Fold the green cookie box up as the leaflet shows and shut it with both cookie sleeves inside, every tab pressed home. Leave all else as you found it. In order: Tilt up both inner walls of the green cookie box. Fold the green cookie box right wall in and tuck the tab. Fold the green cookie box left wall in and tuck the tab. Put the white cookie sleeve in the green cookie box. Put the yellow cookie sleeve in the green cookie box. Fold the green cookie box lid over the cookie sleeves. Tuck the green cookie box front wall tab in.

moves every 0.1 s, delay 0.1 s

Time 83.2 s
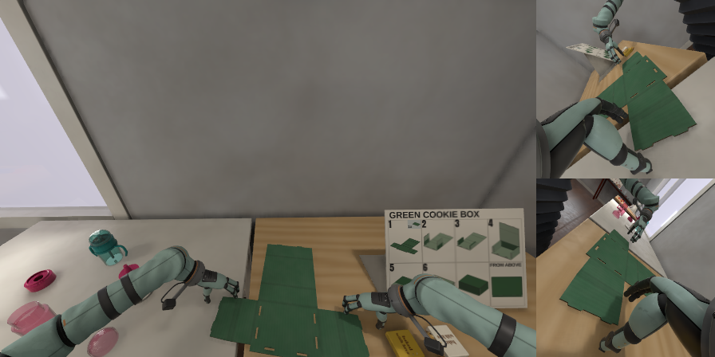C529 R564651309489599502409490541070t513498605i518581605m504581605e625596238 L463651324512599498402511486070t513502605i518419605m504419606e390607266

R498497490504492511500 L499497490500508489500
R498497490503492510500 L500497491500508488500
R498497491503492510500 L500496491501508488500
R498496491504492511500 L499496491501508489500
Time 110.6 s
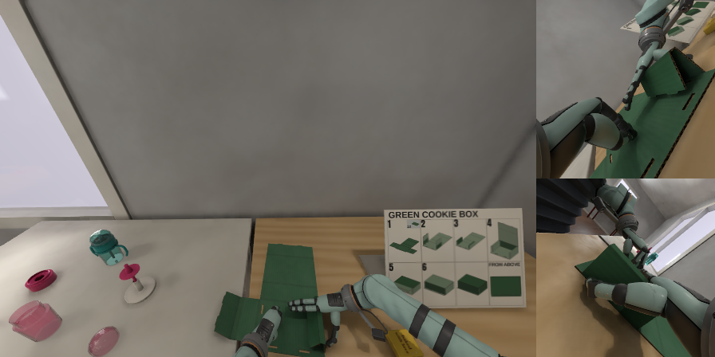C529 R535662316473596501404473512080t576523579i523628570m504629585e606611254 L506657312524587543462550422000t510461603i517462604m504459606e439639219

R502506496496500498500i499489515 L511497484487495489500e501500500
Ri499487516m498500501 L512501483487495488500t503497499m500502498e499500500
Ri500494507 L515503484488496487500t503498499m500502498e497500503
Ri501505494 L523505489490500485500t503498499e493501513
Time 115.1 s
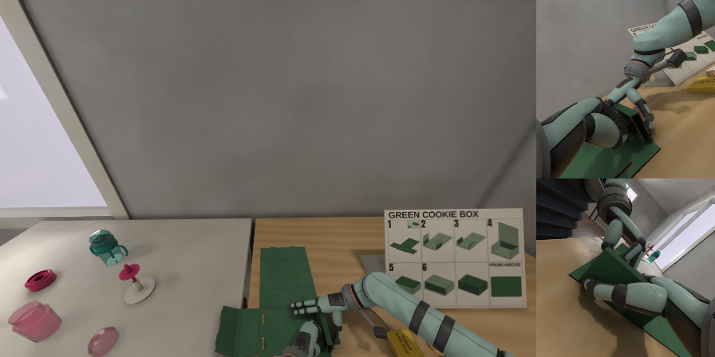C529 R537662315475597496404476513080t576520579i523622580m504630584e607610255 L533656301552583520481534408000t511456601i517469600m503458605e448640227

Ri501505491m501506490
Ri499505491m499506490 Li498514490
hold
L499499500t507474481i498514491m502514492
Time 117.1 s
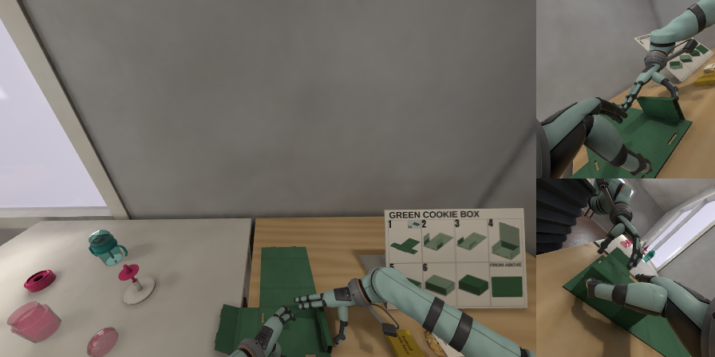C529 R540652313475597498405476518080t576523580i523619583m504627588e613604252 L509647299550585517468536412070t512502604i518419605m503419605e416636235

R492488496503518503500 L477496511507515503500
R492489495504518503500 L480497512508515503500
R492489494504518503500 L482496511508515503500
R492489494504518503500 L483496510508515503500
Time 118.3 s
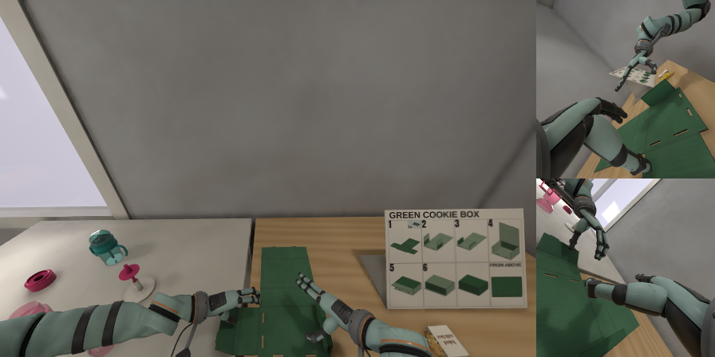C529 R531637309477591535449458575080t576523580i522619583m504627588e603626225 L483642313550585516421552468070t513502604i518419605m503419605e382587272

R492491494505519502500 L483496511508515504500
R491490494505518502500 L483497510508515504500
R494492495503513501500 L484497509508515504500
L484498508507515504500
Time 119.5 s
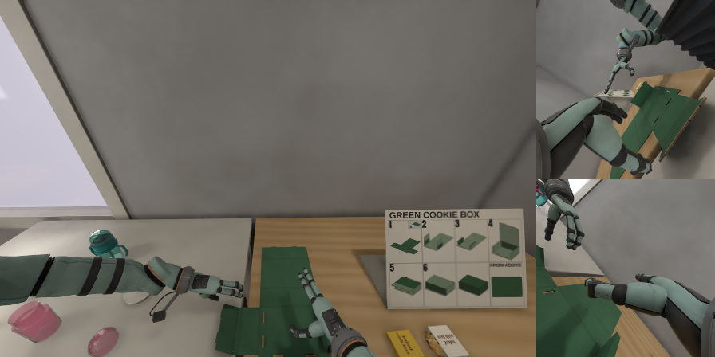C529 R527632306487587548477450584080t576523580i522619583m504628588e578638213 L470641321548586515412547510070t513502604i518419605m503419605e386566284

hold
L501499498
hold
Lt505499500i500497500m500497500
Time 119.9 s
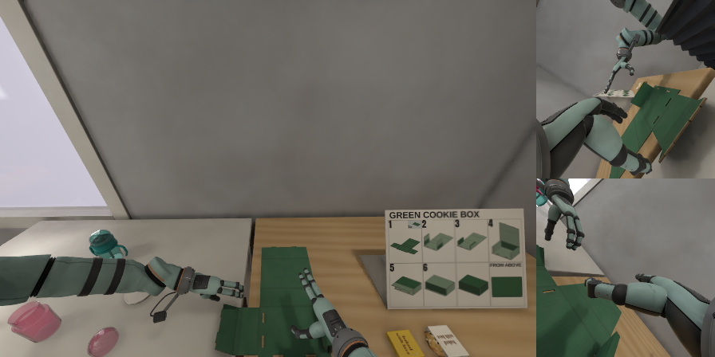C529 R528632306487587548477450584080t576523580i522619583m504628587e578638213 L471641321548586515412547509070t513502604i518419605m503419605e386566284

Lt519486499i501487496m500484498
Lt519476499i502479492m500478495
Lt517479498i503482492m500478493
Lt513487497i503485491m500479490
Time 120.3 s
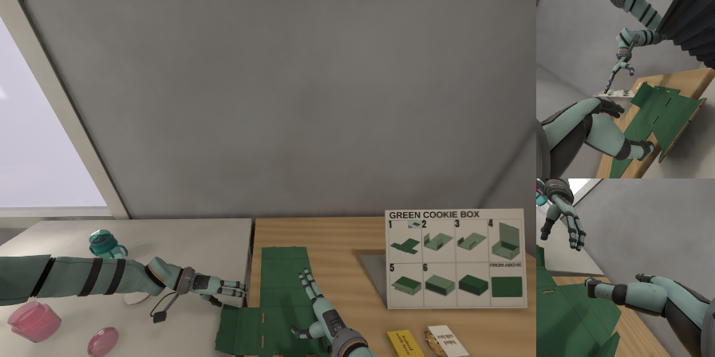C529 R528632306487587548477450584080t576523580i522620583m504628587e578638213 L471641321548586515412547509072t530486604i519403600m503401602e386566284

Lt512495497i502488491m500484492
Lt511498497i501488490m500488494
Lt510498497i501487488m500492496
Lt510498496i501491491m500493496
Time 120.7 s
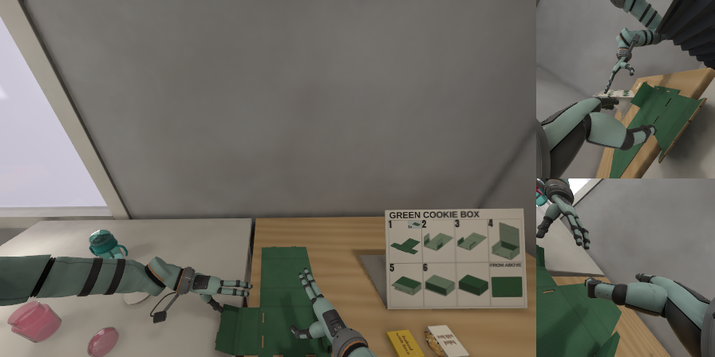C529 R528632306487587548477450584080t576523580i522620583m504628587e578638213 L471641321548586515412547509081t546478600i522385587m503380592e386566284

Lt510498495m500493495
Lt509499496m501494495
Lt508499496
Lt510498494m500498498
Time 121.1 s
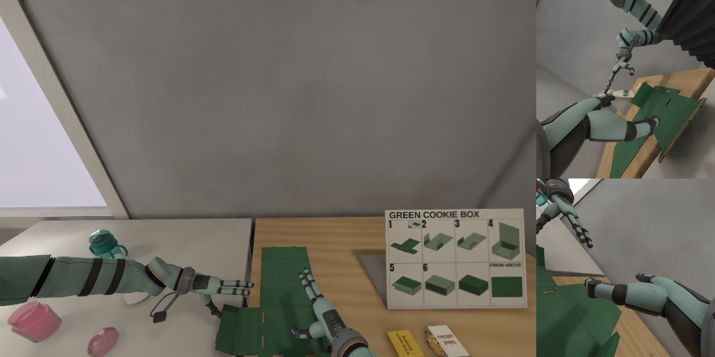C529 R528632306487587548477450584080t576523580i523620582m504628587e578638213 L471641321548586515412547509081t557476596i522380582m504373587e386566284

Rt498497503i499497503m500495504 Lt513496491m500499499
Rt480483517i496476519m500464518 Lt514495488
Rt455472524i496473520m500464517 Lt513495487
Rt445473518
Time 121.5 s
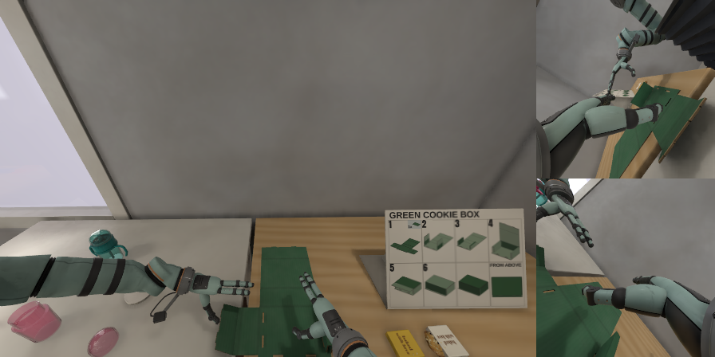C529 R528632306487587548477450584080t566512591i520606595m504607603e578638213 L471641321548586515412547509081t573472584i522380582m504371586e386566284

Rt458484507i499488505
Rt480492500i499494502m500497500 Lt502499498
hold
Rt495498500i500499501
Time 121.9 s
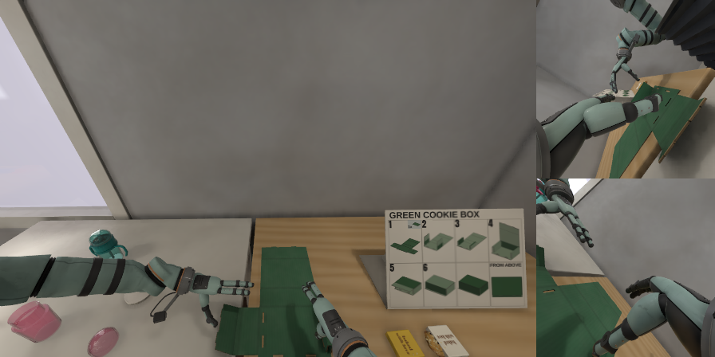C529 R528632306487587548477450584080t517490604i518589604m504590606e578638213 L471641321548586515412547509081t579469577i522380582m504371586e386566284

Rt496500500i500499501
R500499499t497501500i500497501m500499500
R496513498t499506501i500493501m500495500 L496503499504500500500
R490531497t499509501i500494501 L491509498510500500500
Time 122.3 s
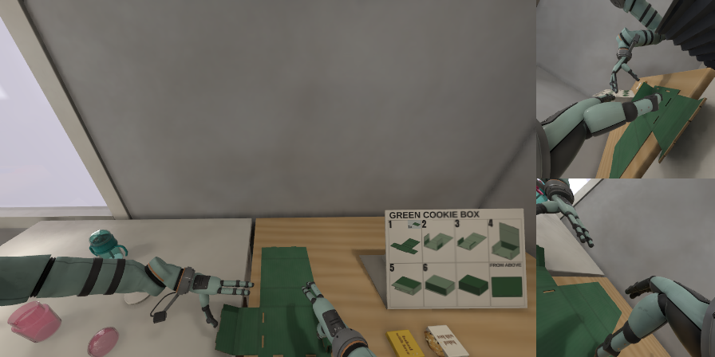C529 R527633306487587548477450584080t513490603i518587605m504589605e578638213 L470641321548586515412547510081t579469577i522380582m504371586e386566284

R489539497t500508501i500494500m500496500 L490511498513500501500
R492539497t500506500i500495500m500496500 L493512498514499501500
R496533499t500505500i500496500m500495500 L497512497514499500500
R499525501t500505500i500495500e502500499 L500512497514500500500
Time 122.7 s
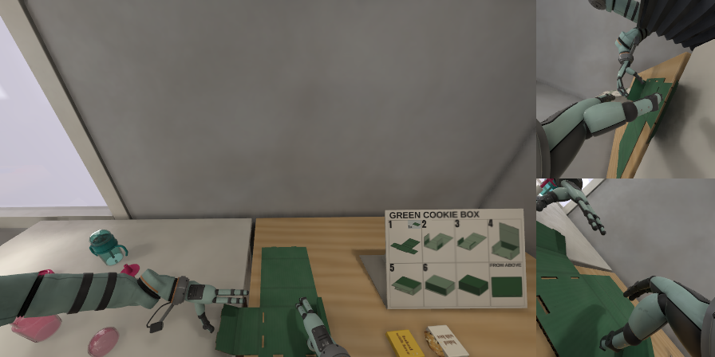C529 R523650306488587548477451584068t513500605i518579605m504583605e576638207 L467647321547582532412544518081t579469577i522380582m504371586e383572279

R501514501t500506500i500495500m500495500e504500502 L501508498510500500500
Rt501506500i500496500m500495500e502500501 L501503499
R501509504t501505501i500495500m500495500
Rt500505501i500495500m500495500
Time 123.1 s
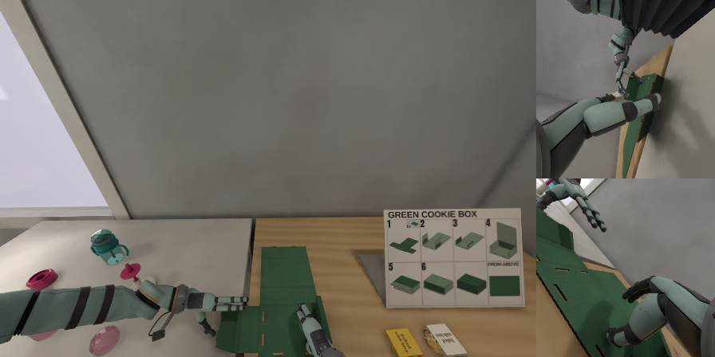C529 R523654306487587547477451584049t512513604i518573605m504576605e577638208 L467650321548578541412542523081t579469577i522380582m504371586e381578277

Rt500502501i500495500m500495500
Rt500501501i500495500m500495500
Rt500500501i500495500m500495500
Rt500500501i500495500m500495500 L501498500
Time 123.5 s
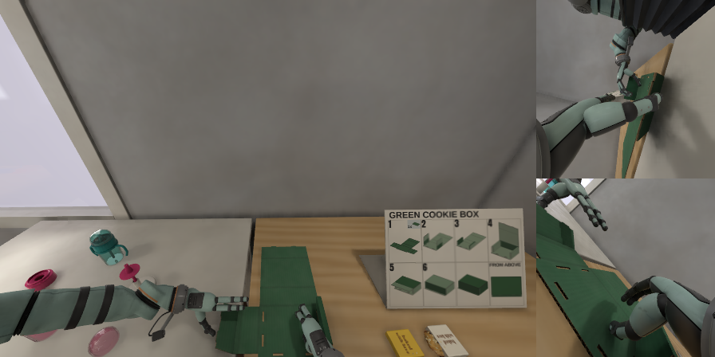C529 R523655306487587547477451584036t513520604i518567605m504571605e577638207 L467650321548578541412542523081t579469577i522380582m504371586e381578276

Rt500500501i500495500m500495500
Rt500500501i500495500m500495500 L501498500
Rt500501501i500495500m500495500
Rt500501501i500495500m500495500
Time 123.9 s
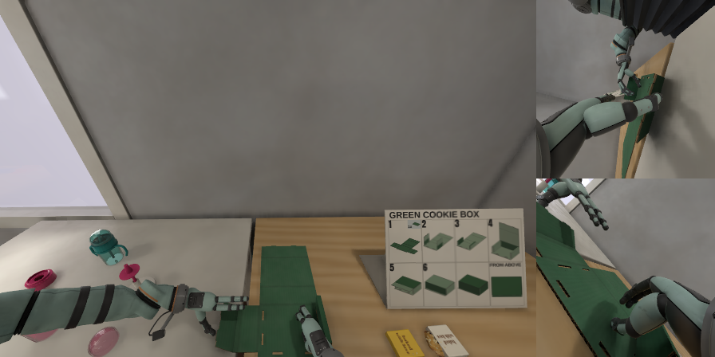C529 R523655306487587548477451584026t513524604i518561605m504565605e577638207 L467649321548578541412542523081t579469577i522380582m504371586e381578276

Rt499502500i500494500m500495500
Rt499503500i500494500m500495500
Rt499503500i500494500m500495500
Rt500503500i500494500m500495500
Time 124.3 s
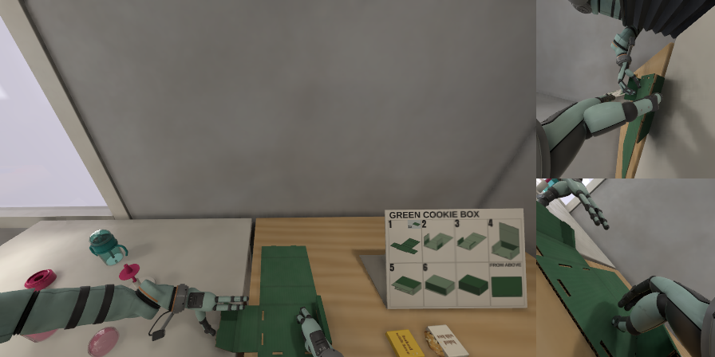C529 R523655306487587548477451584016t513528604i518554606m504559606e577638206 L467649321548578541412542523081t579469577i522380582m504371586e381578276

Rt500503500i500494500m500494500
R501499499t500503500i500494500m500494500
R501502499t500503500i500494500m500494500
R501506499t500504500i500494499m499494499
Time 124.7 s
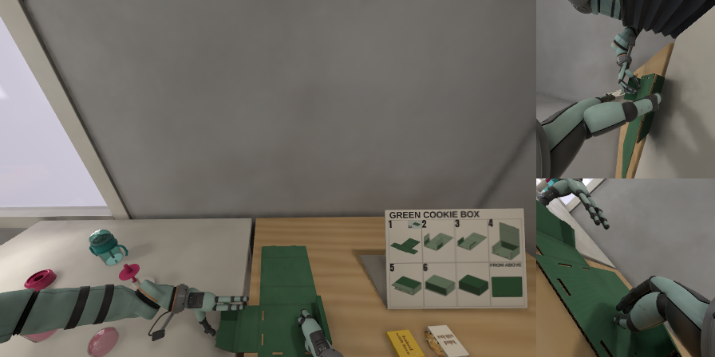C529 R523656306487587548477450584003t513533604i518546606m504551606e577638206 L467649321548578541412542523081t579469577i522380582m504371586e381578276

R501507499t500503500m499494499
R500506500t500501501m500495500
R500504501t500499501m500495500
Rt500496501m501500500
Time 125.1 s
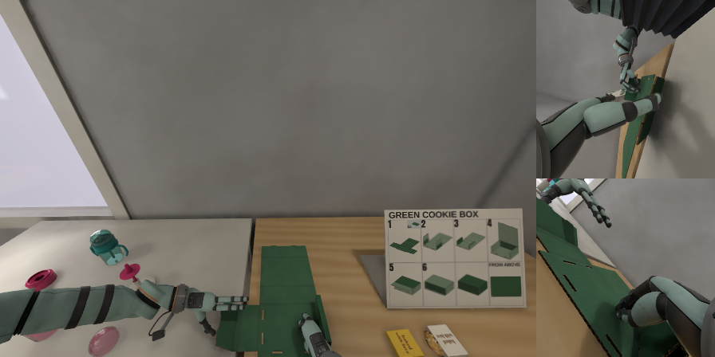C529 R523657306487587548478450584000t512539603i518546606m503545605e577638206 L467649321548578541412542523081t579469577i522380582m504371586e381578276

Rt501506497i499489496m500497498
Rt503520490i498479491m501492496
Rt506531479i497471484m501487493
R501501500t507531477i496471482m501487492
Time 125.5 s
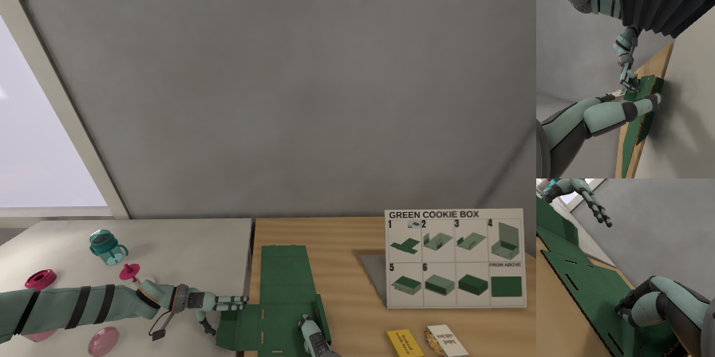C529 R523658306487587548477450584000t511542602i518543606m504544605e577638206 L467649321548578541412542523081t579469577i522380582m504371586e382578276

Rt507527482i497477486m501489494 L501499500501500500500
R501502499t506520487i498481489m502492495 L506504503505500500500
R501503498t504514492i498485492m501494497 L512507507509500500500
R501504498t503510495i498488494m501495498 L518502505511500500500
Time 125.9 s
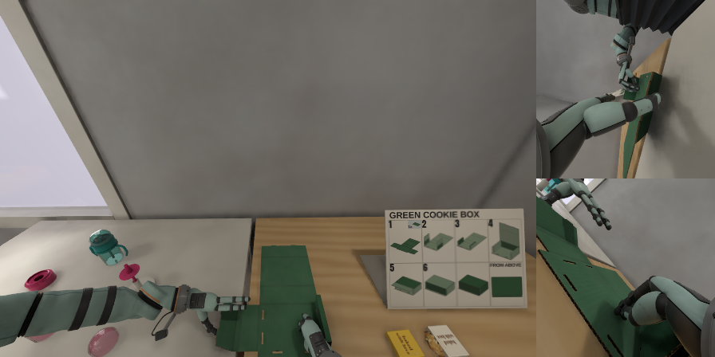C529 R523658306487587548478450584000t512546600i518539604m503542604e576638206 L468651322548576544412541525081t579469577i522380582m504371586e382580276

Rt503505498i499491496m501497499 L521496501511500500500
Rt502501500i499494497m501499499 L522493500509500500500
R501504500t501496502i498497499m501500500 L522491500506500500500t499500500
L519486500t497502502
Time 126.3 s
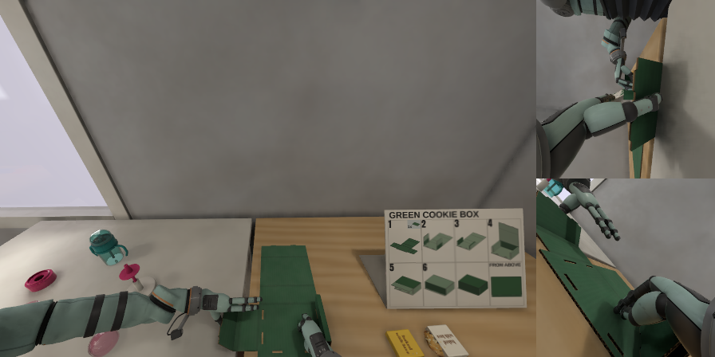C529 R523658306487586549478450584000t512545601i519540605m503543604e576638206 L477650324548569555412537531081t580470577i522380582m504371586e384587276

R501504500 L515482501501499500500t494500505
Rt502498501m500499500 L514481501t492499507
L515481501t491497507
R500504500 L518482500499500499500t491496507
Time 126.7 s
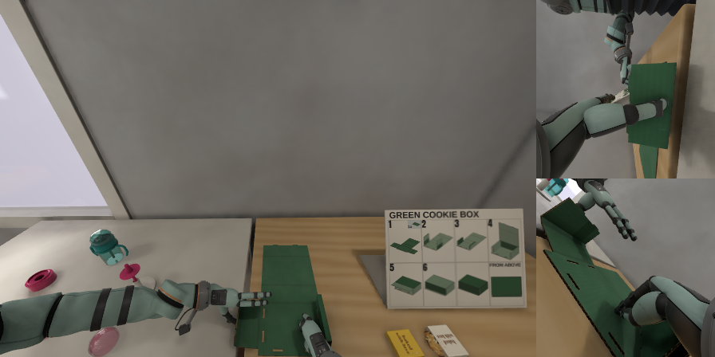C529 R524658306487586549478450584000t511543601i518541605m503544604e577638206 L483643324548568556412536531081t578479580i522380582m504371586e386586278

L520485499497500499500t493494505
R500504499 L521492500492499499500t494493503
L522498499487499499500t497491500
L518504498484499499500t501493498
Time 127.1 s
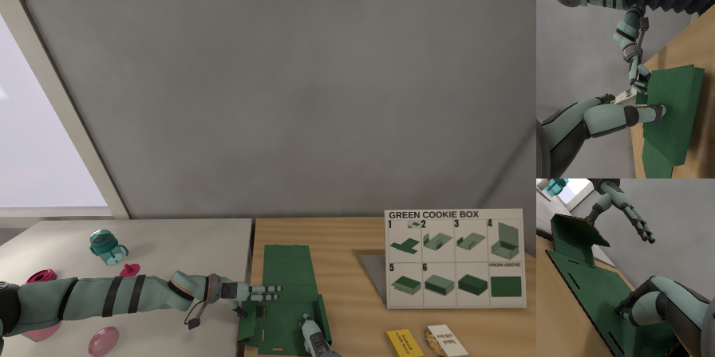C529 R523658307488586549477450583000t511544601i518541605m503544604e577638206 L491639324548572550412539528081t572478585i522380582m504371586e389583284

L512508497483499500500t503495496
L508510496482500500500
L506512496482500500500t500499500
L503513495482500500500t498501502
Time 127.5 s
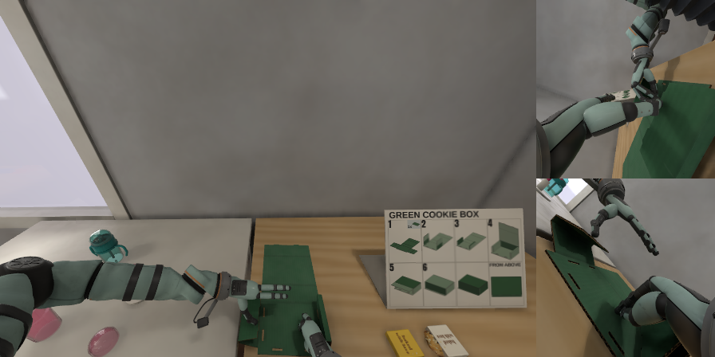C529 R523658306487586549477450583000t511544601i518541605m503544604e576638206 L496643322548583529412545517081t574471581i522380582m504371586e396578292

L501514494482500500500
L499516495483500500500t498502502
L498518495485500500500t498502502
L500519496490500501500
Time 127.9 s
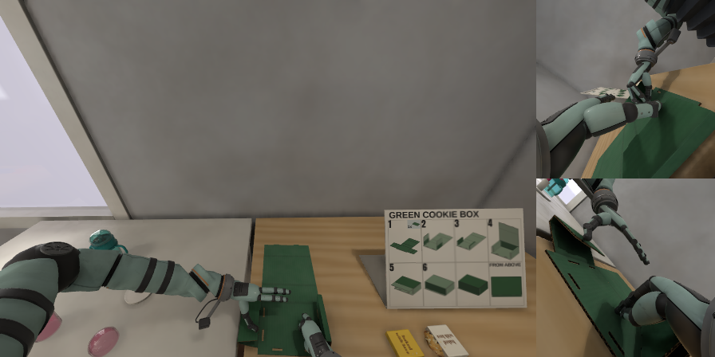C529 R523658306487586549477450583000t511544601i518541605m503544604e576638206 L496651319548588504412548503081t571472584i522380582m504371586e405576298

L503519497495500501500t500501501
L503512498t501501500
hold
L500499499t501500499
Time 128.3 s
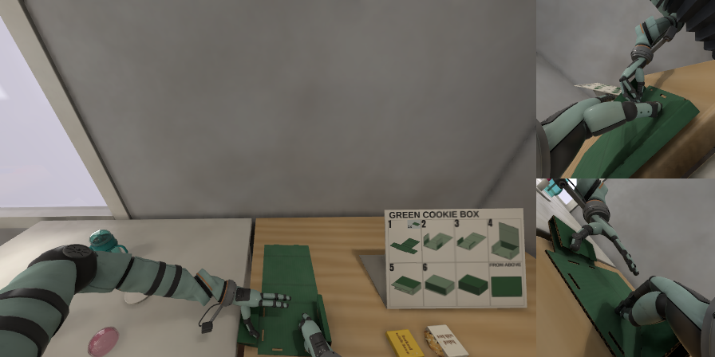C529 R523658306487586549478450583000t511544601i518541605m503544604e576638206 L496657318547588499412547501081t572472584i522380582m504371586e408579299

hold
Lt501501499
hold
L499497501
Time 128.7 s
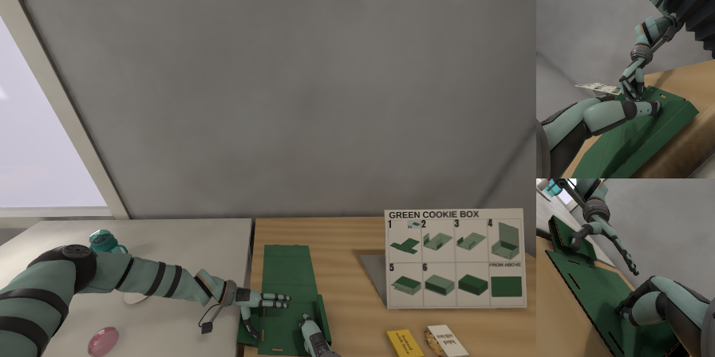C529 R523658306487586549477450583000t511544601i518541605m503544604e576638206 L496657318547588499412547501081t572471583i522380582m504371586e408579299

L493488504502502500500
L485478508505503500500
L480475508510503499500
L478477507513501499500t501501500
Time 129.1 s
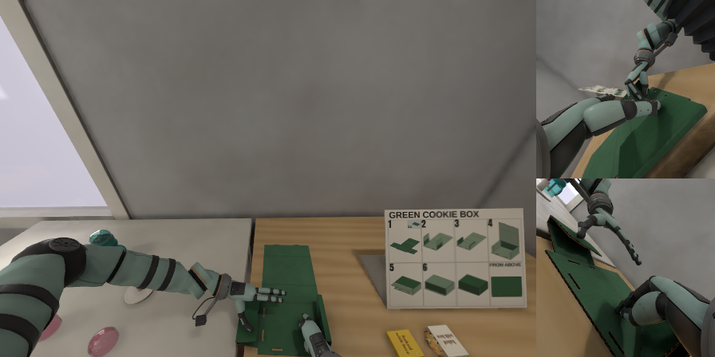C529 R523658306487586549478450583000t511544601i518541605m503544604e576638206 L492651320548588503412547506081t573471582i522380582m504371586e405574299

L476485505516500500500
L476495505517500500500t499500501
L482503504517501499500t498500502
L489508502517501499500
